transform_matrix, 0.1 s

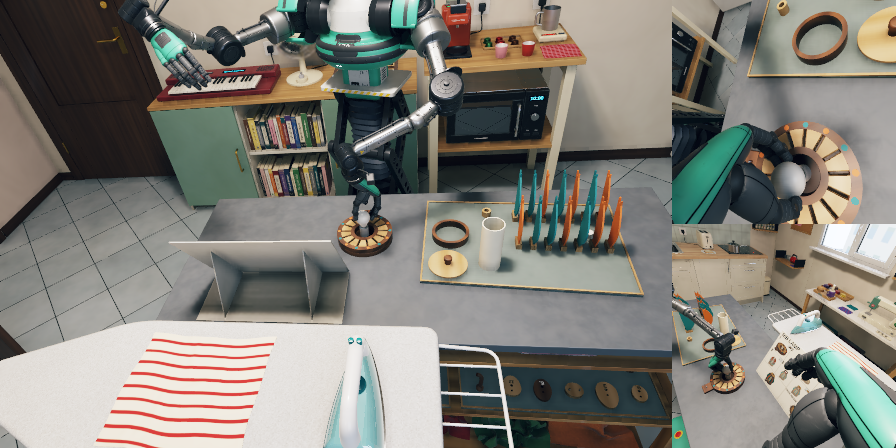R 533 -213 1338, -34 26 -90, 59 81 1, 96, tips 15 -12 123, 21 106 124, 4 106 125, -13 107 122, -28 104 102. L 444 181 872, 33 -19 -93, 80 -46 38, 40, tips 14 -20 124, 24 -74 125, 7 -76 125, -10 -43 56, -22 -42 51. Base. Camera 1414 710 1764, -65 -42 -63, -45 88 -13
right matrix: -0.732 0.590 -0.340 0.533 0.531 0.807 0.258 -0.213 0.427 0.009 -0.904 1.338; gripper: 0.096; thumb: 0.015 -0.012 0.123; index: 0.021 0.106 0.124; middle: 0.004 0.106 0.125; ring: -0.013 0.107 0.122; little: -0.028 0.104 0.102
left matrix: 0.500 0.801 0.328 0.444 0.866 -0.464 -0.186 0.181 0.003 0.378 -0.926 0.872; gripper: 0.040; thumb: 0.014 -0.020 0.124; index: 0.024 -0.074 0.125; middle: 0.007 -0.076 0.125; ring: -0.010 -0.043 0.056; little: -0.022 -0.042 0.051
base: 0.000 0.000 0.000

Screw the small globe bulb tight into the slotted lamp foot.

right matrix: -0.732 0.590 -0.339 0.533 0.531 0.807 0.258 -0.213 0.426 0.009 -0.904 1.339
left matrix: 0.498 0.803 0.329 0.443 0.867 -0.462 -0.184 0.181 0.004 0.377 -0.926 0.872; gripper: 0.044; thumb: 0.013 -0.020 0.124; index: 0.024 -0.077 0.125; middle: 0.007 -0.079 0.125; ring: -0.011 -0.043 0.056; little: -0.021 -0.042 0.051
